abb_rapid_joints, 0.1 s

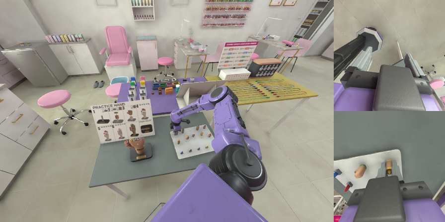R joints 98 60 33 84 -65 -47 -32, 451 -454 34, 0 -1 -100, 88 -48 0, 17. L joints 123 113 79 132 34 148 -122, 298 439 370, 0 0 -100, 99 12 0, 94. Torso joints 842. Head -42 45. Camera 111 -54 801, 53 -47 -71, -67 -74 0
T_ROB_R: MoveAbsJ [97.7,59.7,32.5,84.4,-65.3,-47.1,-32.1], vmax, fine, tool0;
T_ROB_R: g_MoveTo 17.1;
T_ROB_L: MoveAbsJ [122.7,112.7,79.2,132.1,33.9,148.4,-122.1], vmax, fine, tool0;
T_ROB_L: g_MoveTo 94.0;
Set_torso [842.0];
Set_head [-42.0,45.0];

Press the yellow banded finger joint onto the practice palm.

T_ROB_R: MoveAbsJ [101.4,61.4,31.4,86.9,-65.9,-49.5,-30.7], vmax, fine, tool0;
T_ROB_R: g_MoveTo 0.0;
T_ROB_L: MoveAbsJ [122.7,112.8,79.3,132.1,33.9,148.4,-122.2], vmax, fine, tool0;
